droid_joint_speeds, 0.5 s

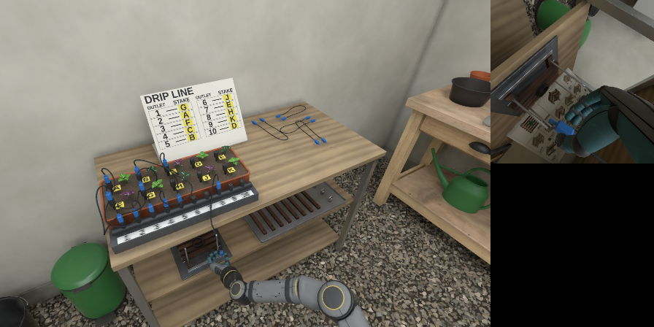R joints 20 89 56 75 -1 -41 -144, 708 126 618, 83 -48 -30, 47 88 -10, 23, tips 13 23 103, 17 57 105, 4 59 105. Torso joints 353. Base. Camera 147 273 1544, 71 -32 -63, -40 -91 0

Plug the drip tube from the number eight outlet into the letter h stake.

[-0.01, 0.00, 0.00, -0.01, 0.00, 0.01, 0.00, 0.69, -0.001, -0.006, 0.002, 0.000, 0.004, 0.001, 0.000, 0.000, 0.003, 0.000, 0.000, 0.000, 0.000]
